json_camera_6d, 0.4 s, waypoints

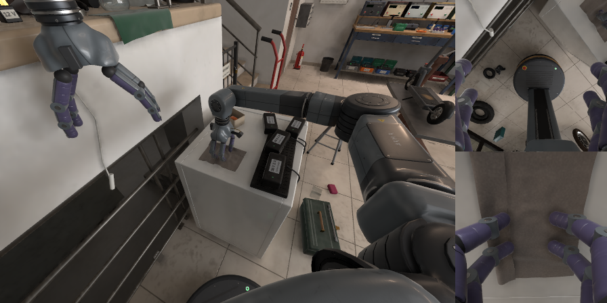R -22 5 792, 0 71 70, -42 64 -64, 50, tips 22 -36 176, 22 33 176, -22 33 176, -22 -35 176. L -261 -79 385, 0 71 71, 94 -24 24, 151, tips 22 88 176, 22 -88 176, -22 -88 176, -22 88 176. Head -20 45. Camera 1432, 0 -71 -71
{"right": {"position": [-0.022, 0.005, 0.792], "rotation": [0.907, 0.296, -0.298, -0.420, 0.639, -0.644], "gripper": 0.050, "thumb": [0.022, -0.036, 0.176], "index": [0.022, 0.033, 0.176], "middle": [-0.022, 0.033, 0.176], "ring": [-0.022, -0.035, 0.176]}, "left": {"position": [-0.261, -0.079, 0.385], "rotation": [-0.344, -0.664, 0.664, 0.939, -0.244, 0.243], "gripper": 0.151, "thumb": [0.022, 0.088, 0.176], "index": [0.022, -0.088, 0.176], "middle": [-0.022, -0.088, 0.176], "ring": [-0.022, 0.088, 0.176]}, "head": [-0.351, 0.785]}

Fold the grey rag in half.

{"right": {"position": [-0.013, -0.007, 0.807], "rotation": [0.908, 0.297, -0.297, -0.420, 0.640, -0.644], "gripper": 0.112, "thumb": [0.022, -0.065, 0.176], "index": [0.022, 0.067, 0.176], "middle": [-0.022, 0.068, 0.176], "ring": [-0.022, -0.084, 0.171]}, "left": {"position": [-0.261, -0.079, 0.385], "rotation": [-0.344, -0.664, 0.663, 0.939, -0.243, 0.243], "gripper": 0.151, "thumb": [0.022, 0.088, 0.176], "index": [0.022, -0.088, 0.176], "middle": [-0.022, -0.088, 0.176], "ring": [-0.022, 0.088, 0.176]}, "head": [-0.333, 0.777]}
